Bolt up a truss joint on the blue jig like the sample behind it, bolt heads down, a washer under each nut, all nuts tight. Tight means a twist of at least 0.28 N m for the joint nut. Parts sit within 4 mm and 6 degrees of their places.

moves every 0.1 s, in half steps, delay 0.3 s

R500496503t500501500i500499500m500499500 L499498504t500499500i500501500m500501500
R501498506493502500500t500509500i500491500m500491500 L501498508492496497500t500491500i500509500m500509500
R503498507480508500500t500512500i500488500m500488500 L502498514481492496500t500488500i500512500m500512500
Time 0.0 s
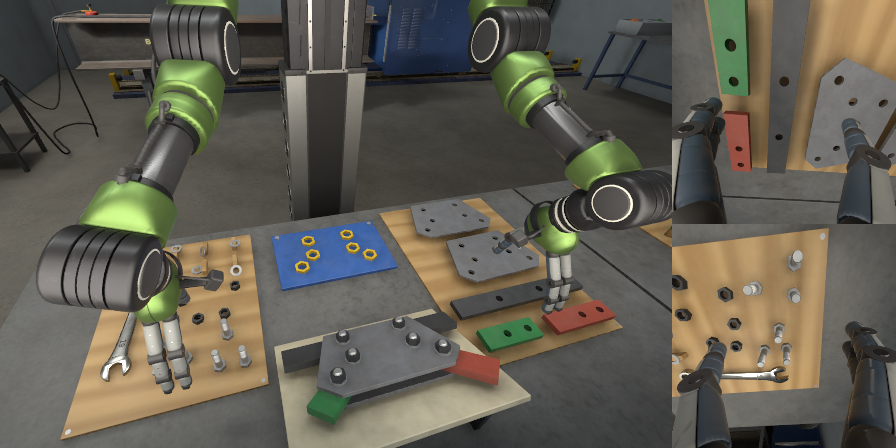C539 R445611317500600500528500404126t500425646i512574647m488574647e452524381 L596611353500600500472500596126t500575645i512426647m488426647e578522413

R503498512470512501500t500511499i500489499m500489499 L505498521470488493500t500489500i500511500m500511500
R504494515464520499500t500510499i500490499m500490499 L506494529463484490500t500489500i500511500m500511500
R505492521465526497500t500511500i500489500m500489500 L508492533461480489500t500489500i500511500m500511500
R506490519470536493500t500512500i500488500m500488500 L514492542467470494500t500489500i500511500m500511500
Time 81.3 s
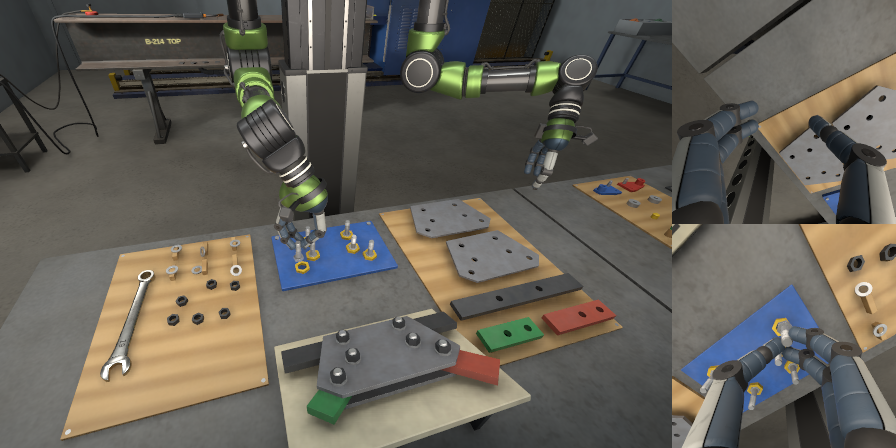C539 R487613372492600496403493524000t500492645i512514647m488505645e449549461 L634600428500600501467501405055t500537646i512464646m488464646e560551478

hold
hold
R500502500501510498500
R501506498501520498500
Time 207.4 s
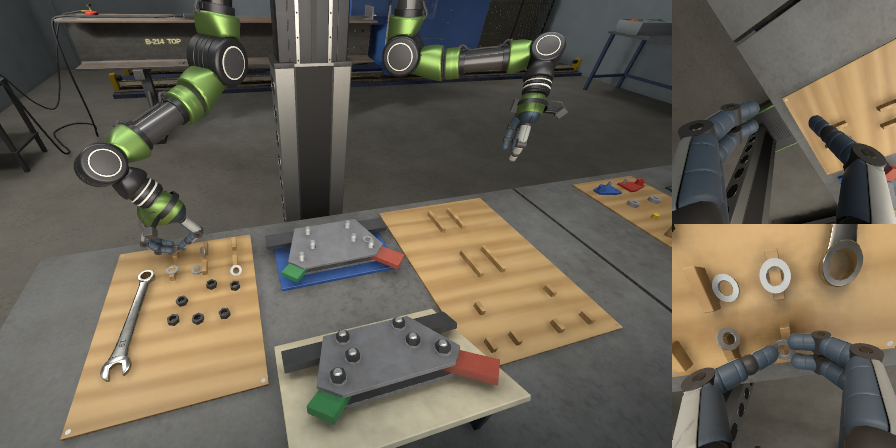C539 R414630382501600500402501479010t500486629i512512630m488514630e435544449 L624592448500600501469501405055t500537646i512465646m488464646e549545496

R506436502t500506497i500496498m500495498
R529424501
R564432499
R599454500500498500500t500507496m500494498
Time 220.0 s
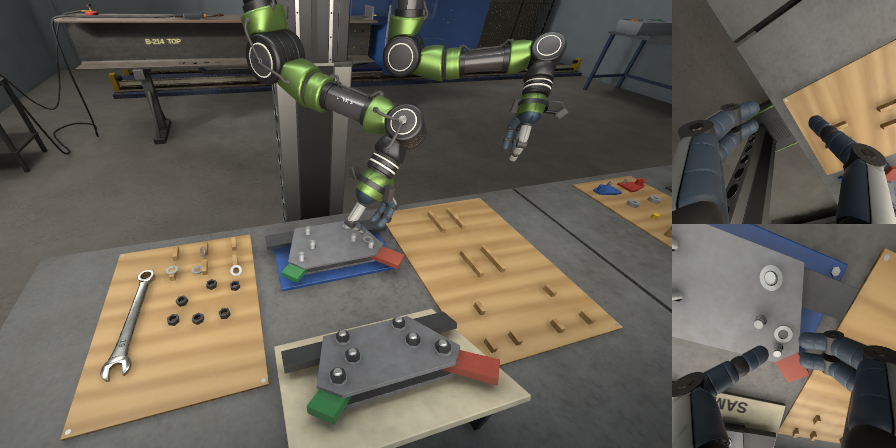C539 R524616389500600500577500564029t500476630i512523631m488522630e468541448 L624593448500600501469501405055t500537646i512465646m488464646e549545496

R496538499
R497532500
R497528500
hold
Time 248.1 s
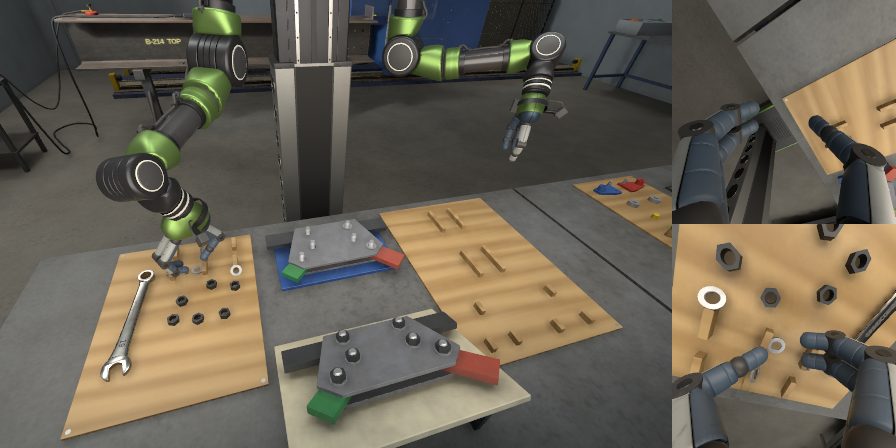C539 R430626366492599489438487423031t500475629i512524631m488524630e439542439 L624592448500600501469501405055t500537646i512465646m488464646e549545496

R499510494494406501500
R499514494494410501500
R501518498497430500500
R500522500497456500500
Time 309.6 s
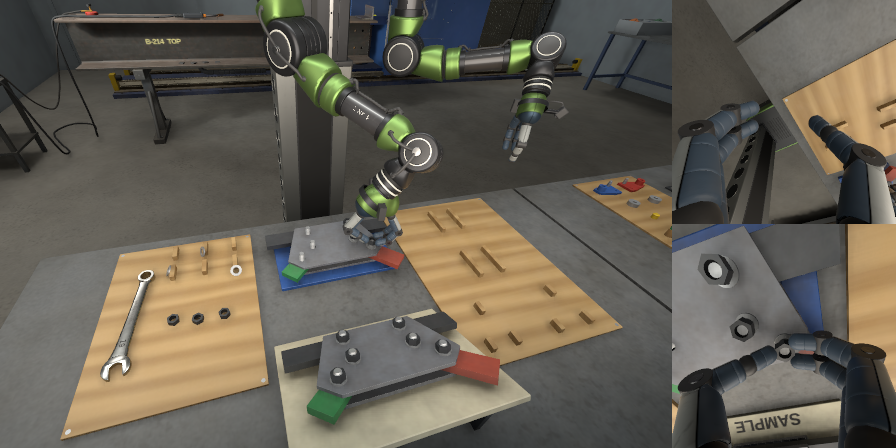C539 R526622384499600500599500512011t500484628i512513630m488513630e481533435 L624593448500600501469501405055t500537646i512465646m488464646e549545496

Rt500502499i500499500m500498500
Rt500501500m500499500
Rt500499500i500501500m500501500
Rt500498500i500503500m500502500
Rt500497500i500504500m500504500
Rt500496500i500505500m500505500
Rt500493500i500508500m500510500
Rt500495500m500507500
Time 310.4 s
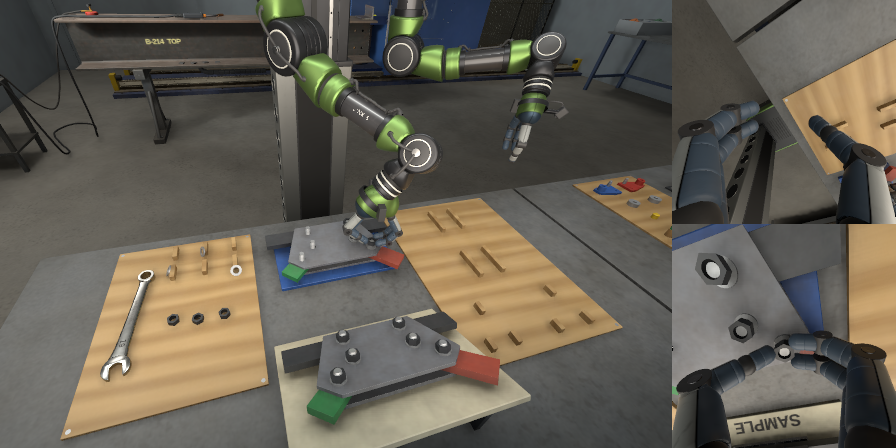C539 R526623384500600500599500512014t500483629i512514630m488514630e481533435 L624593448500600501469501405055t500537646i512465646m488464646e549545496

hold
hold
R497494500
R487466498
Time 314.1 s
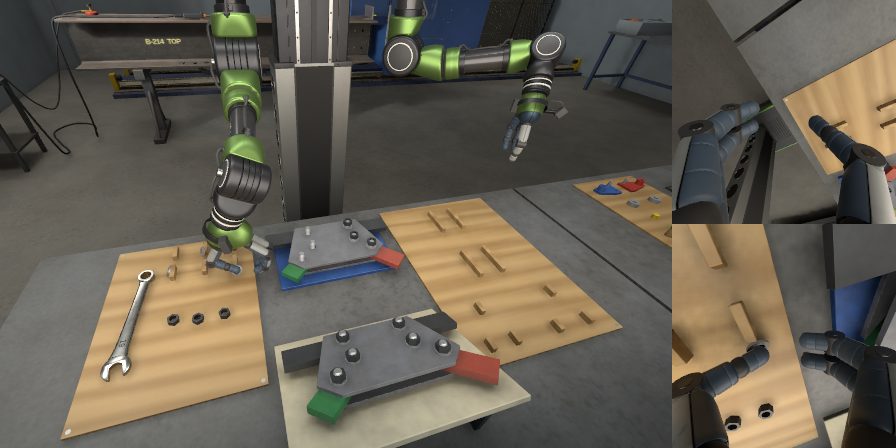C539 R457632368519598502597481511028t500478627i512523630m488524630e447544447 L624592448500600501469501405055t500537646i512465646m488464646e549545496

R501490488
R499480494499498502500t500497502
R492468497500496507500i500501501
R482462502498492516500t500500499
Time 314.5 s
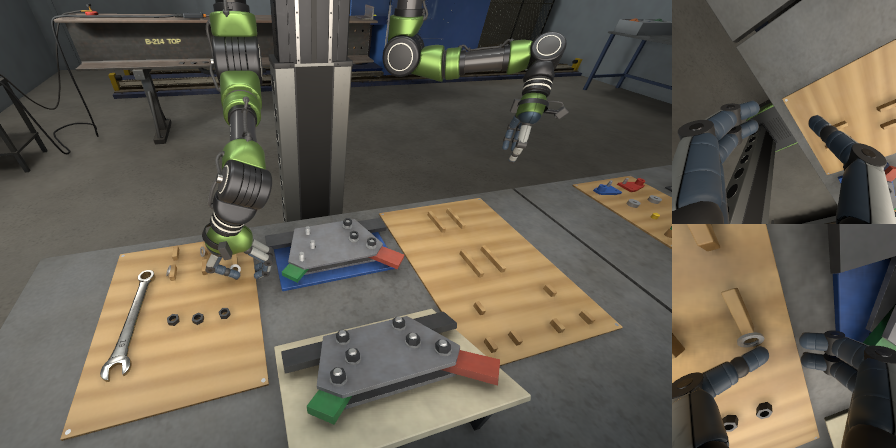C539 R458632365519598502597480511030t500476629i512523630m488524630e448543444 L624592448500600501469501405055t500537646i512465646m488464646e549545496

R470458503496488526500t500501499
R464460506494486535500
R470470503495488528500
R480482503497492518500
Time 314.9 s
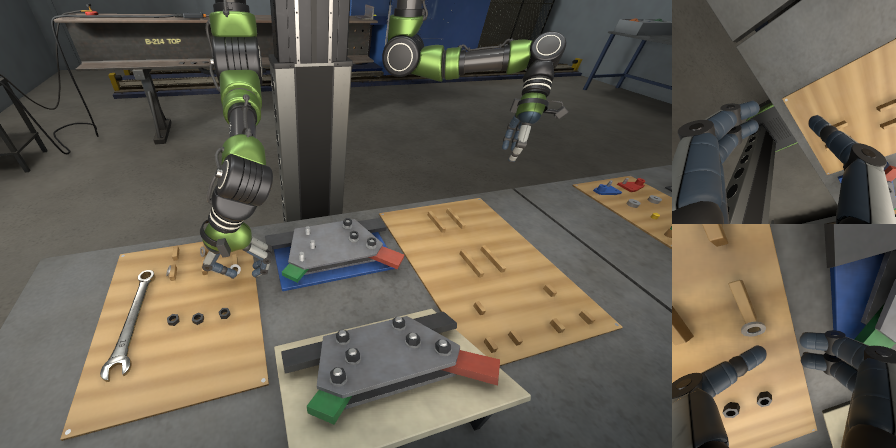C539 R457629364516599502598484513033t500474630i512524631m488524630e448543445 L624592448500600501469501405055t500537646i512465646m488464646e549545496

hold
hold
hold
hold
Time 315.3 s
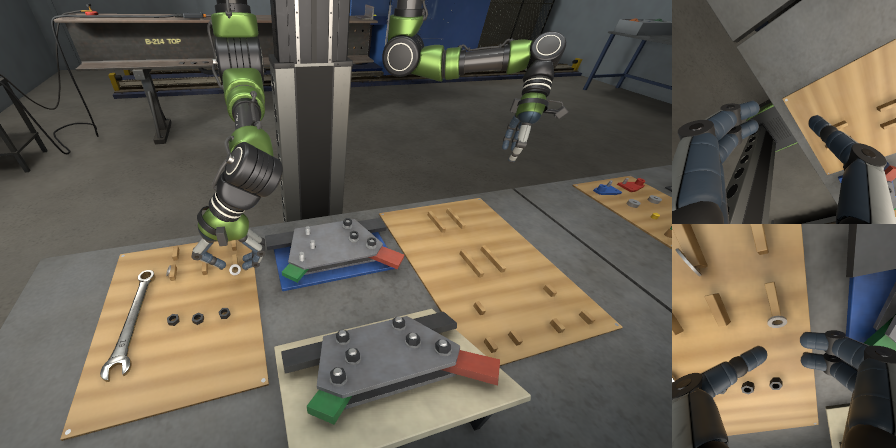C539 R452624364501600500598499520032t500475629i512524631m488524630e448544448 L624592448500600501469501405055t500537646i512465646m488464646e549545496

R496512516503500485500
R492522531505500472500
R490532537507500466500
R488534533505500469500
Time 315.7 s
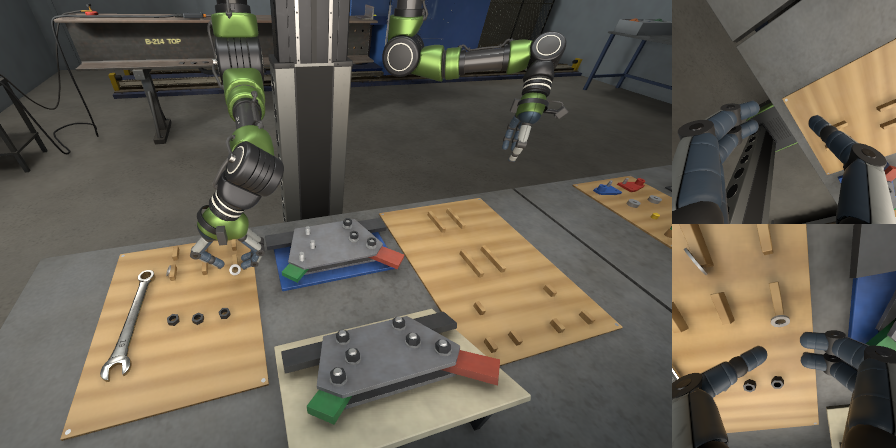C539 R452623364500600500598500521032t500475629i512524631m488524630e448544448 L624592448500600501469501405055t500537646i512465646m488464646e549545496

R492532521
R495530514
R501524506
R504518501
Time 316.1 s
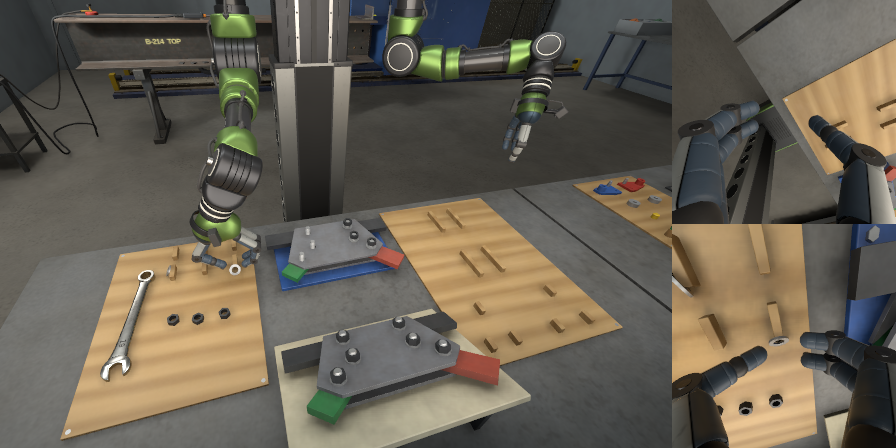C539 R451628369516599504596483520032t500475629i512524631m488524630e446545452 L624592448500600501469501405055t500537646i512465646m488464646e549545496

R508510499
R511506498
R514502498
R515502496
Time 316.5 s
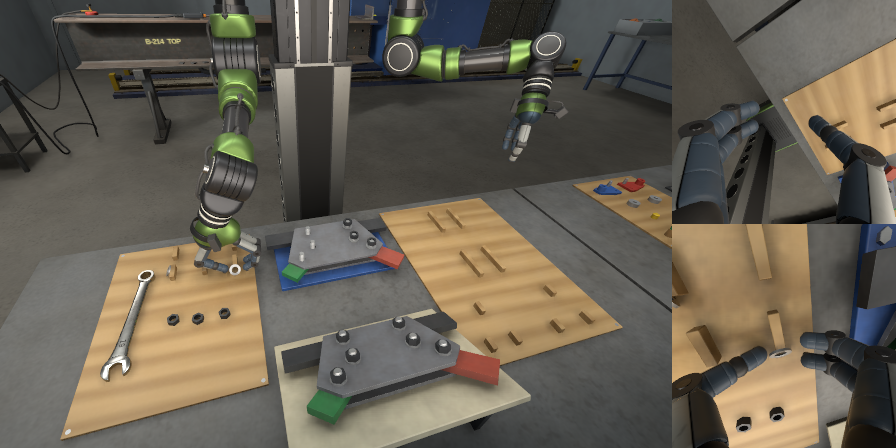C539 R451632370519598504596481520032t500475629i512524631m488524630e445545452 L624592448500600501469501405055t500537646i512465646m488464646e549545496

R516502494t500500501
R516500494
R510492497
R503482500t500499501
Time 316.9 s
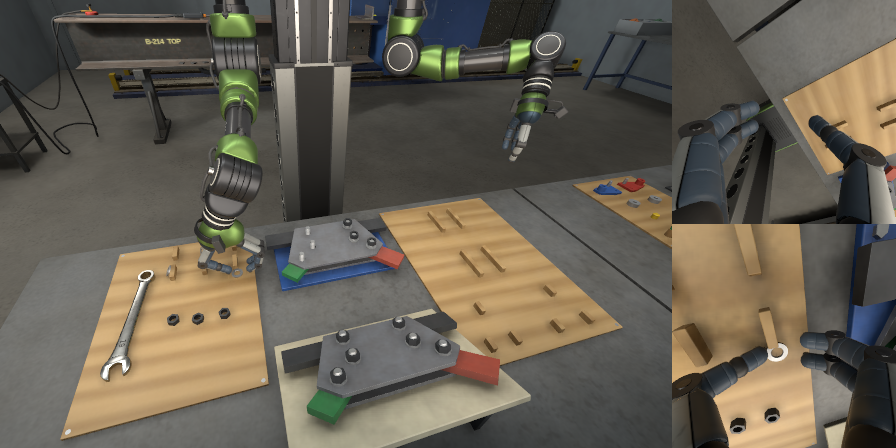C539 R453632369519598504596481520031t500475629i512524631m488524630e446544451 L624592448500600501469501405055t500537646i512465646m488464646e549545496

R496472499498500506500
R494464495498500513500
R493462490494500525500
R494464484493500534500
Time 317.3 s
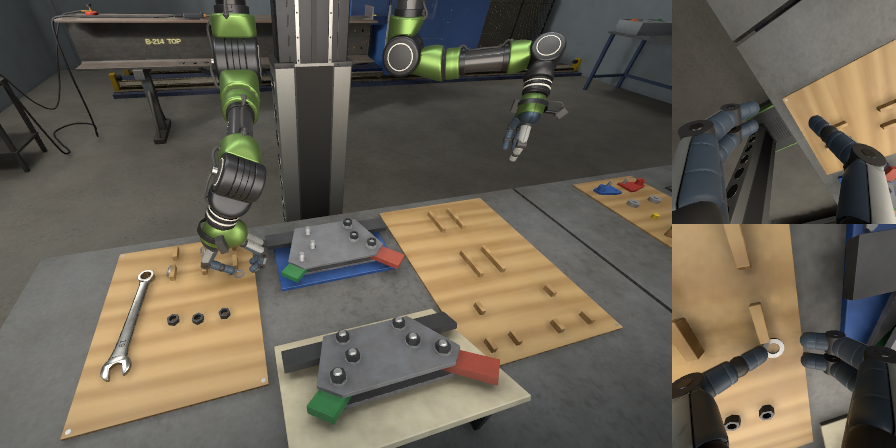C539 R455631369519598504596481520031t500475630i512524631m488524630e446544450 L624592448500600501469501405055t500537646i512465646m488464646e549545496

R496474485493500530500
hold
hold
hold
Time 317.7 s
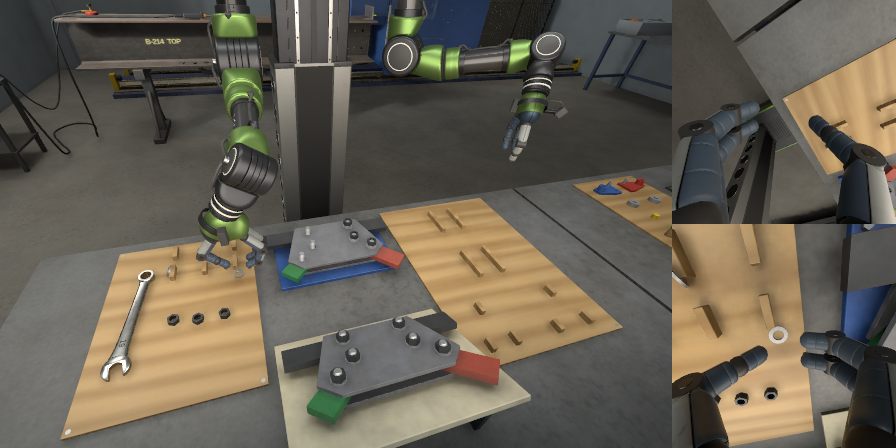C539 R453626367505600501598495521031t500475630i512524631m488524630e447544451 L624592448500600501469501405055t500537646i512465646m488464646e549545496

hold
R498498503
R498500503
R494514508500496500500
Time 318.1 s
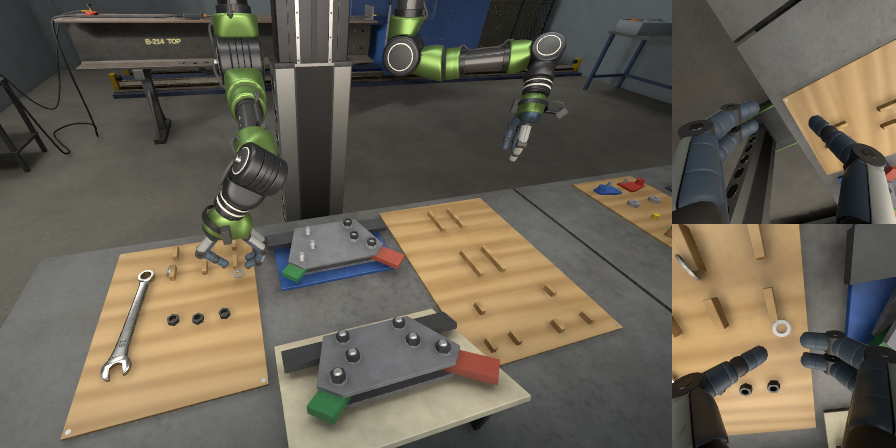C539 R453624366500600500598500521031t500475630i512524631m488524630e448544450 L624592448500600501469501405055t500537646i512465646m488464646e549545496

R491530513500492500500
R492540514500490500500
R495540511
R495536506
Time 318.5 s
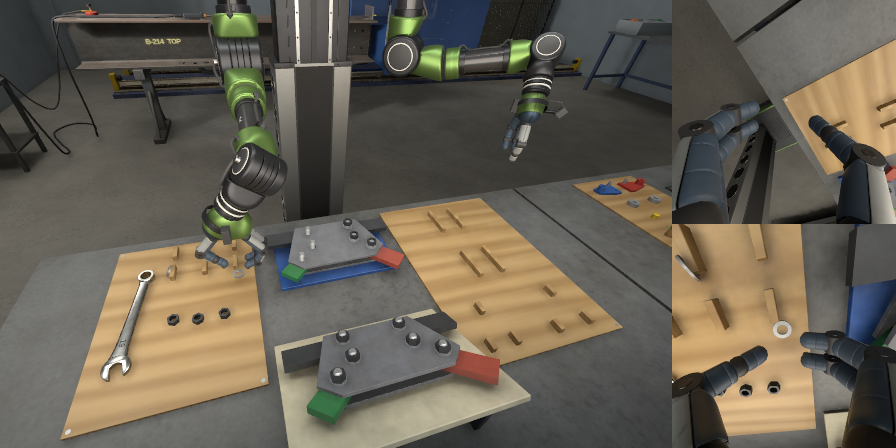C539 R452626367500600500598500522031t500475630i512524631m488524630e447544450 L624592448500600501469501405055t500537646i512465646m488464646e549545496

R498528503
R499518502
hold
hold
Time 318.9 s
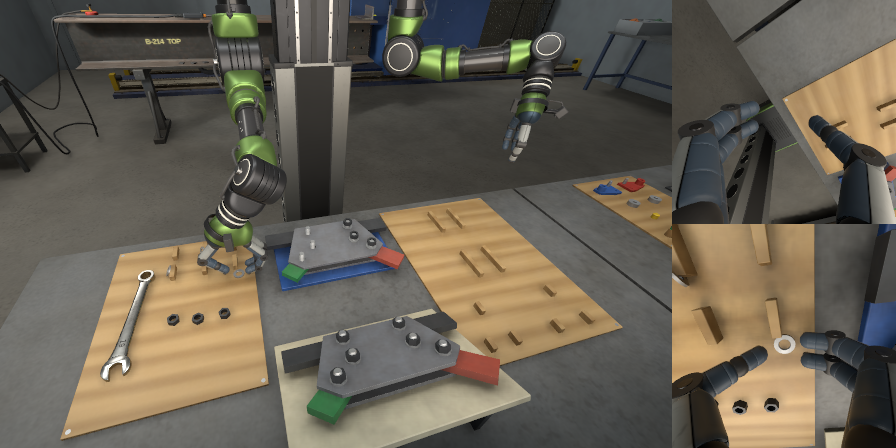C539 R452632368500600500597500525031t500475630i512524631m488524630e448544450 L624592448500600501469501405055t500537646i512465646m488464646e549545496

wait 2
Rt500505500i500495500m500495501
hold
Rt500505500i500495500m500495500
Rt500505500i500495500m500494500
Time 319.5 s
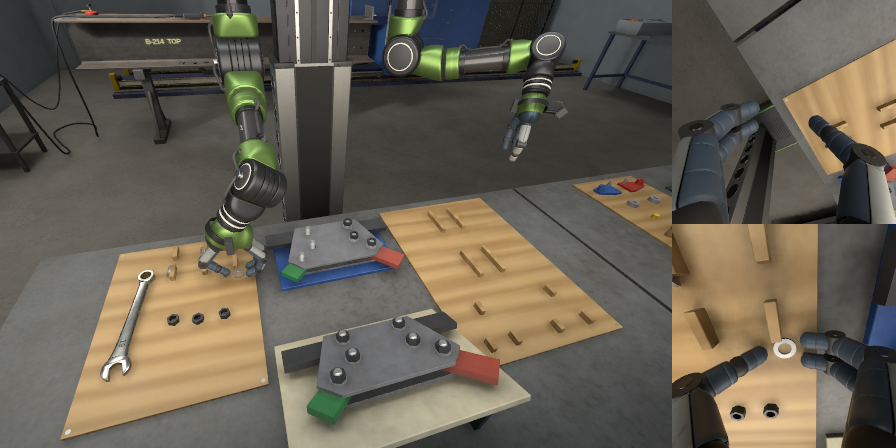C539 R452633368500600500597501525031t500475630i512524631m488524630e448544449 L624592448500600501469501405055t500537646i512465646m488464646e549545496

Rt500505500i500495500m500494500
Rt500505500i500495500m500495500
Rt500505500i500495500m500494500
Rt500505500i500495499m500494499
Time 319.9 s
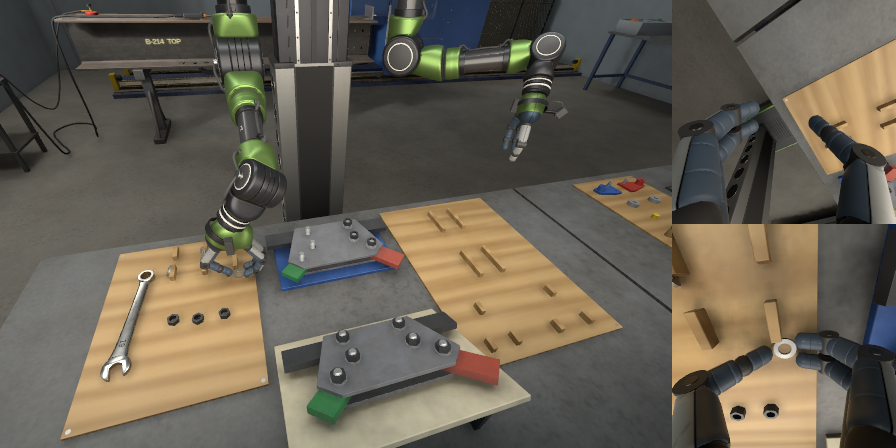C539 R452633368500600500597501525018t500482629i512517631m488517631e448544449 L624592448500600501469501405055t500537646i512465646m488464646e549545496

Rt500505500i500497500m500499499
Rt500502499i500498499m500497498
Rt500505496i500495497m500494496
Rt500508494i500493495m500492495
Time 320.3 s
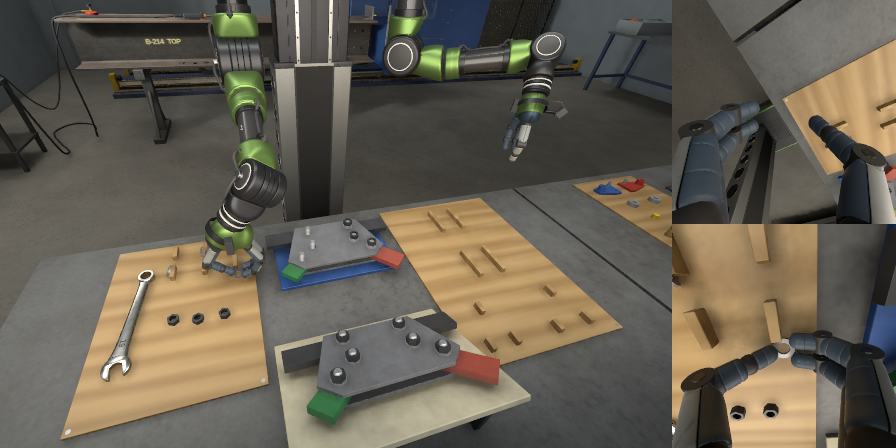C539 R452633368500600500597501525011t500485630i512513631m488514632e448544449 L624592448500600501469501405055t500537646i512465646m488464646e549545496

hold
Ri500493496m500492496
R497496500
R497490500
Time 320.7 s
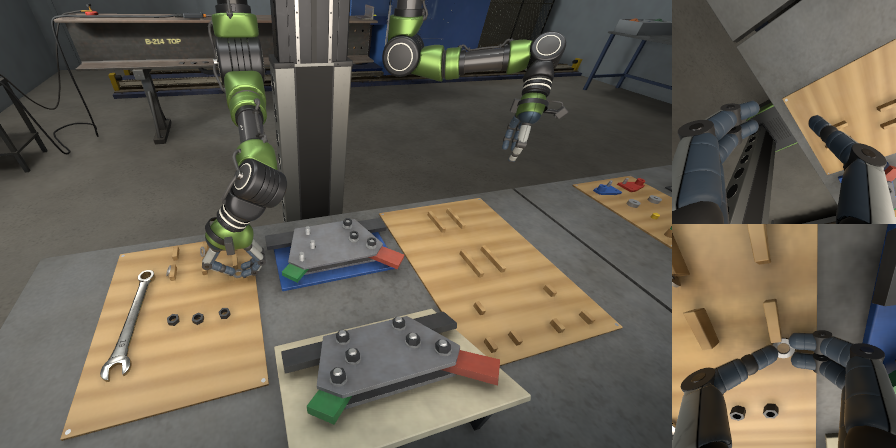C539 R452633368500600500597501525011t500485629i512513631m488514631e448544449 L624592448500600501469501405055t500537646i512465646m488464646e549545496

R497482500
R499476502
R499478502
R499484502
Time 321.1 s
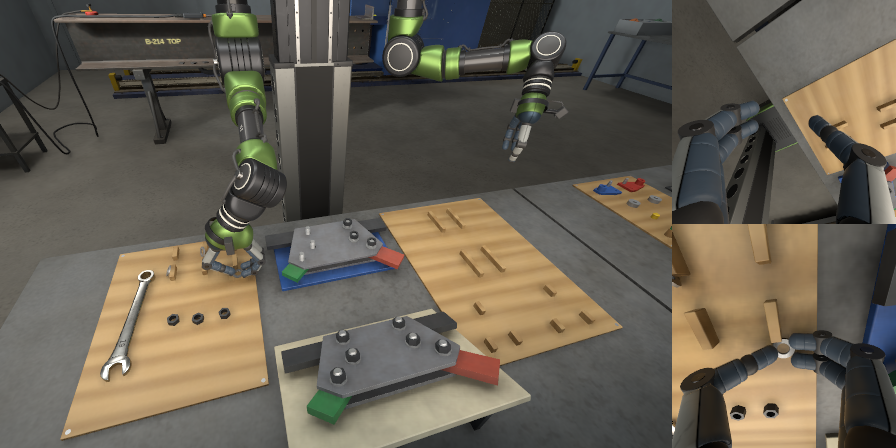C539 R452633368500600500597500525011t500485629i512513631m488514631e448544449 L624592448500600501469501405055t500537646i512465646m488464646e549545496

hold
R499496502
hold
hold
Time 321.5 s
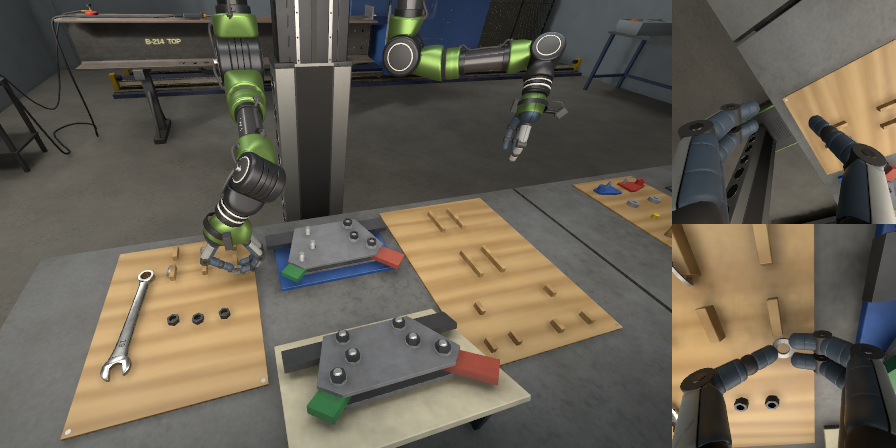C539 R452630368500600500597500525011t500485629i512513631m488514631e447544451 L624592448500600501469501405055t500537646i512465646m488464646e549545496

R502462501
R509428504
R535416513
R564426524500498500500
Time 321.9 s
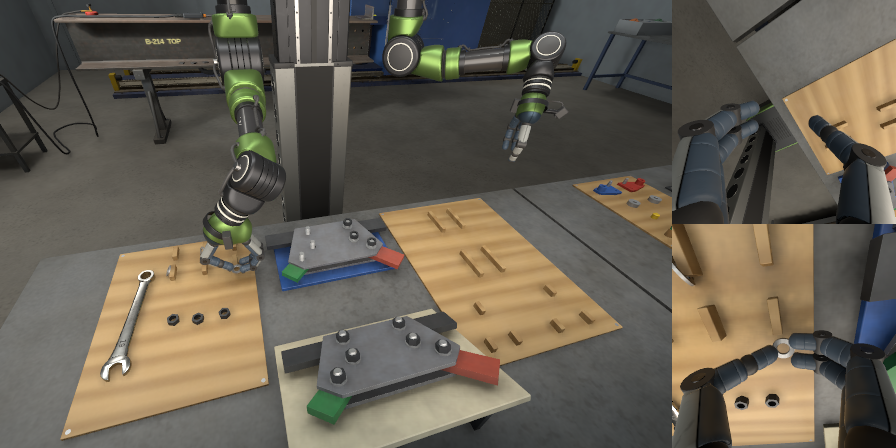C539 R452629368500600500597500525011t500485629i512513631m488514631e447544451 L624592448500600501469501405055t500537646i512465646m488464646e549545496

R595452532
R616472537501496498500
R627488539
R633496541501496498500
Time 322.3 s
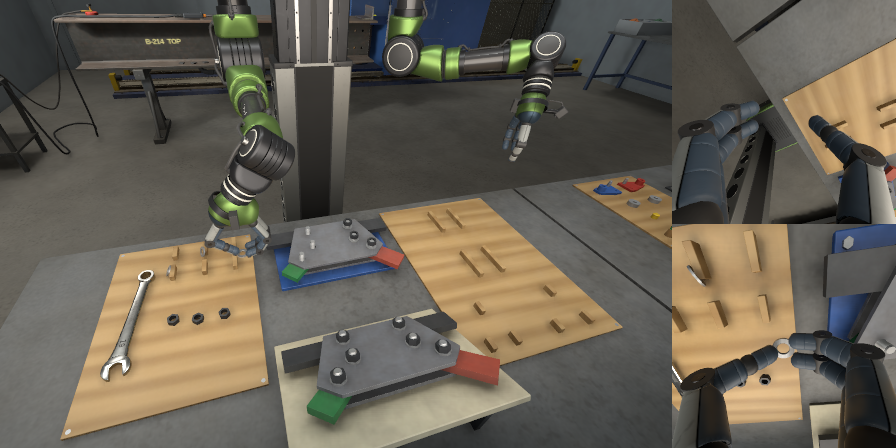C539 R460617370499600499597501526011t500485629i512513631m488514631e447545455 L624592448500600501469501405055t500537646i512465646m488464646e549545496

R634500542
R629500543503496500500
R594500533
hold
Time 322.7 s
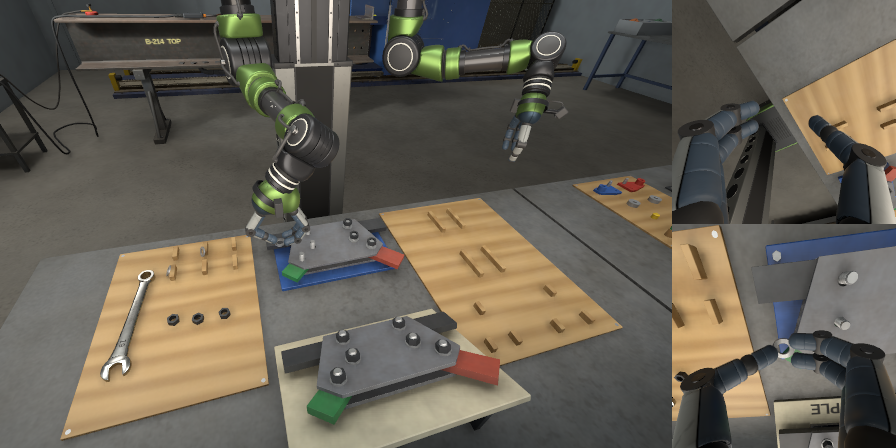C539 R478615376500600499596501527011t500485629i512513631m488514631e450545454 L624592448500600501469501405055t500537646i512465646m488464646e549545496

hold
hold
hold
hold
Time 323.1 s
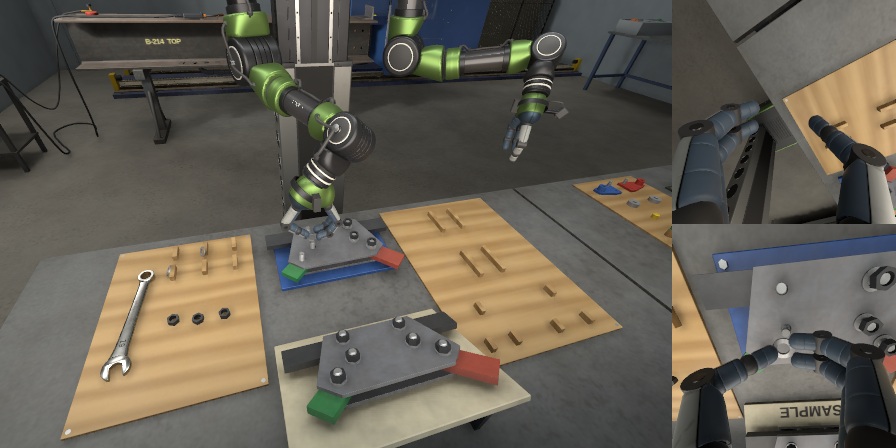C539 R492615380499600500596501529011t500485629i512513631m488514631e455544451 L624593448500600501469501405055t500537646i512465646m488464646e549545496

R497504508
R498512513
R496518516
R494518515
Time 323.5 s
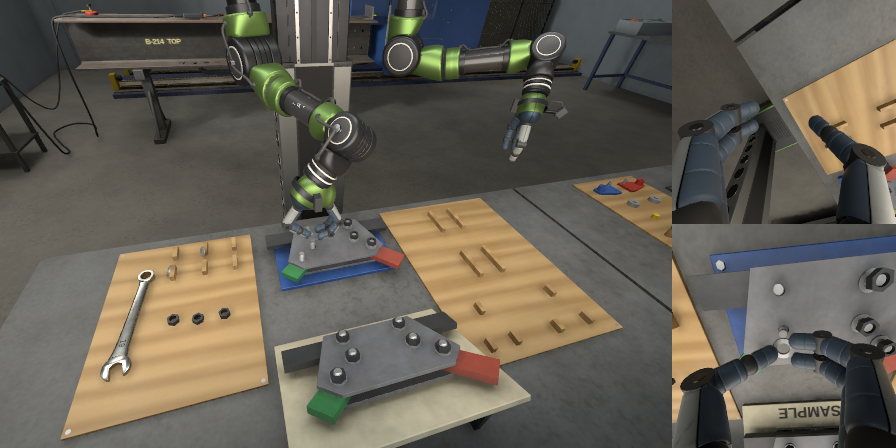C539 R493616381500600501596500529011t500485629i512513631m488514631e455544451 L624592448500600501469501405055t500537646i512465646m488464646e549545496

R494516508
R496512505
R497508500
hold
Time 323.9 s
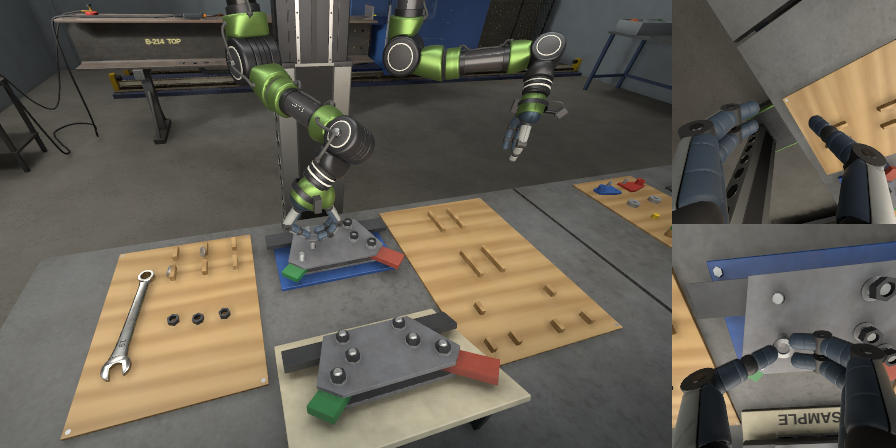C539 R492618383500600501596500529011t500485629i512513631m488514631e454544452 L624592448500600501469501405055t500537646i512465646m488464646e549545496

hold
R499500502
hold
hold
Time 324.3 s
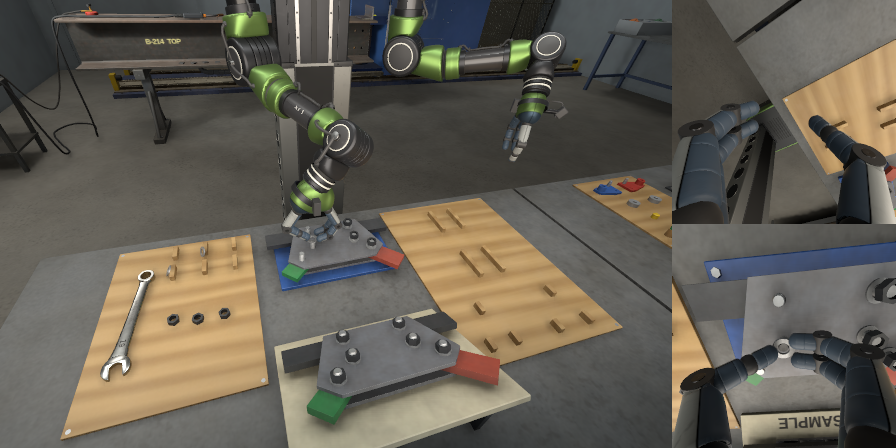C539 R492620383500600501596500529011t500485629i512513631m488514631e454544452 L624592448500600501469501405055t500537646i512465646m488464646e549545496

R499500502
R500502500
R500504500
R500504497
R500504497
R500504497
R498504499
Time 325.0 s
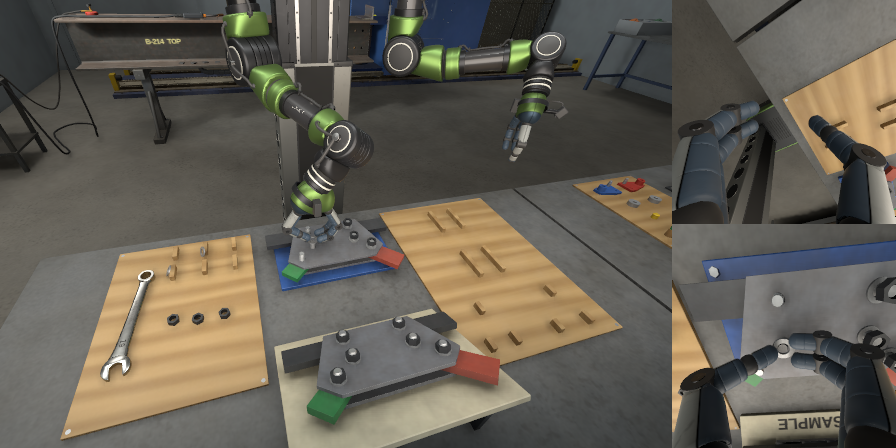C539 R492620383500600501596500529011t500485629i512513631m488514631e455544451 L624592448500600501469501405055t500537646i512465646m488464646e549545496

R498506499
R497508500
R499508502
R499508502
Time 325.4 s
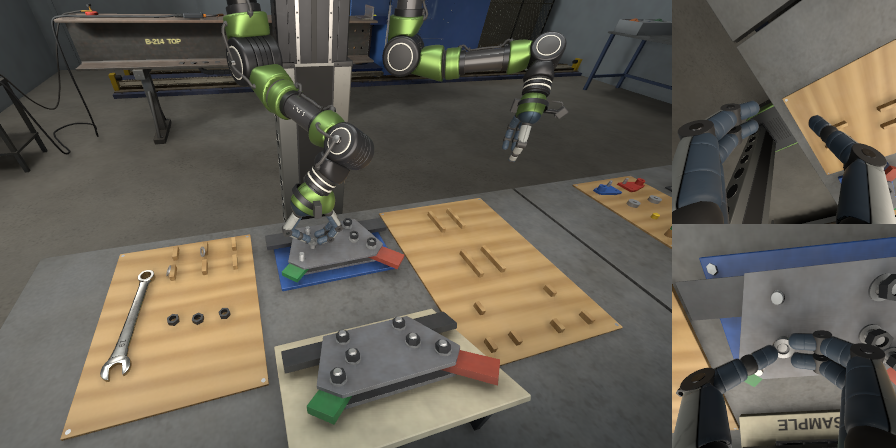C539 R492621382500600501596500529011t500485629i512513631m488514631e455544451 L624592448500600501469501405055t500537646i512465646m488464646e549545496

R500510503
R499512502
R499514502t500509494m500493497
hold
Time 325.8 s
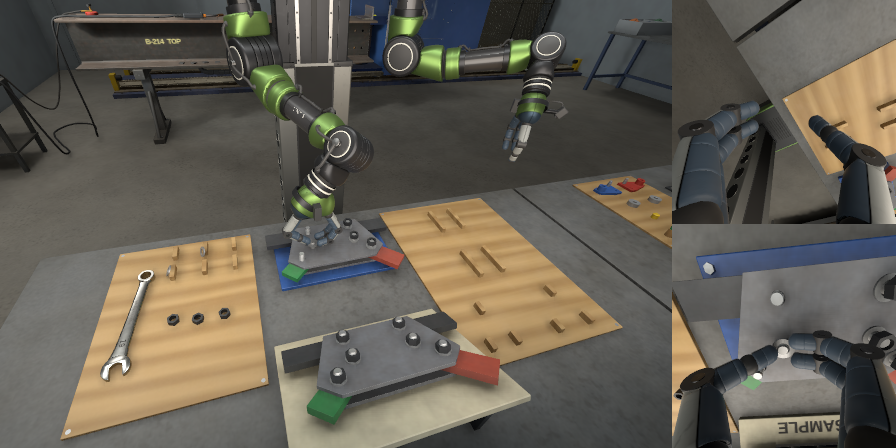C539 R492622382500600501596500529011t500485629i512513631m488514631e455544450 L624592448500600501469501405055t500537646i512465646m488464646e549545496

R499506502498500499500
hold
R499500502
hold
